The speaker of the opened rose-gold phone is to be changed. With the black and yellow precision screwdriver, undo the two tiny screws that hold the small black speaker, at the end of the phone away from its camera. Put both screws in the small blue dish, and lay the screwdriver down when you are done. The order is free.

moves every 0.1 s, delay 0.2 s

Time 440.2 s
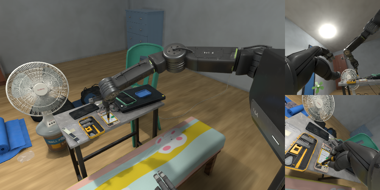C530 R456621427503600505464496593006t512530604i520549605m505549604r491536547l482535542e533554423 L515620332455519587543590502040t513487604i520434605m505434605r491466556l482467550e588609241

R500500500
R500502501
hold
R501503501
R501502500
R501502500
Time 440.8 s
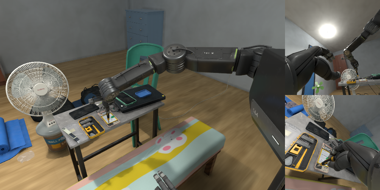C530 R455622427503600505464496593006t512530604i520549605m505549604r491536547l482535542e533555422 L515620332455519587543590502040t513487604i520434605m505434605r491466556l482467550e588609241

R501501500i498490496
hold
hold
hold
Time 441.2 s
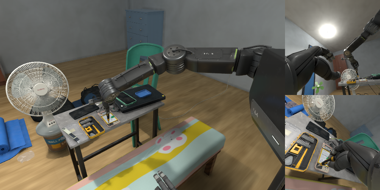C530 R455623427503600505464496593006t512530604i519549605m505549604r491536547l482535542e533555422 L515620332455519587543590502040t513487604i520434605m505434605r491466556l482467550e588609241

hold
hold
hold
R501496500
R501493500
R502493500
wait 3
